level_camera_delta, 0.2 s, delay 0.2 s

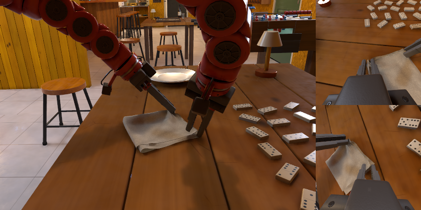R 75 267 498, -15 89 43, 84 34 -42, 16. L 22 263 622, 65 76 11, 18 -1 -98, 14. Camera 289, -1 38 92, 100 3 0

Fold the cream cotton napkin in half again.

R520485488503500498500 L491470506501501501500
